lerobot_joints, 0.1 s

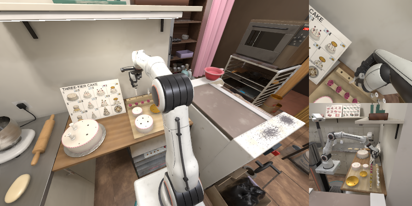R joints 1 22 78 -7 50 -24, 775 20 1135, 1 -1 -100, 99 10 1, 4, tips 21 50 177, 34 74 179, 8 78 177, -14 58 83, -30 58 75. Torso joints 525. Base. Camera 21 127 1599, 70 -26 -66, -35 -94 0
{"j1.pos": 1.4, "j2.pos": 22.1, "j3.pos": 77.8, "j4.pos": -6.9, "j5.pos": 49.8, "j6.pos": -23.6, "grip.pos": 3, "thumb_x.pos": 20.7, "thumb_y.pos": 50.2, "thumb_z.pos": 176.8, "index_x.pos": 34.1, "index_y.pos": 73.7, "index_z.pos": 178.7, "middle_x.pos": 8.4, "middle_y.pos": 77.5, "middle_z.pos": 177.4, "ring_x.pos": -14.1, "ring_y.pos": 57.6, "ring_z.pos": 82.6, "little_x.pos": -30.5, "little_y.pos": 58.2, "little_z.pos": 74.7, "t1.pos": 524.7, "forward.pos": 0.0, "left.pos": 0.0, "turn_left.pos": 0.0}

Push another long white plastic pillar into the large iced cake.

{"j1.pos": -1.9, "j2.pos": 17.7, "j3.pos": 82.1, "j4.pos": -6.3, "j5.pos": 50.7, "j6.pos": -25.0, "grip.pos": 0, "thumb_x.pos": 22.7, "thumb_y.pos": 59.5, "thumb_z.pos": 174.1, "index_x.pos": 33.3, "index_y.pos": 69.2, "index_z.pos": 177.5, "middle_x.pos": 8.2, "middle_y.pos": 74.1, "middle_z.pos": 175.8, "ring_x.pos": -14.5, "ring_y.pos": 58.2, "ring_z.pos": 81.1, "little_x.pos": -30.2, "little_y.pos": 58.8, "little_z.pos": 72.7, "t1.pos": 524.6, "forward.pos": 0.0, "left.pos": -0.2, "turn_left.pos": 0.0}
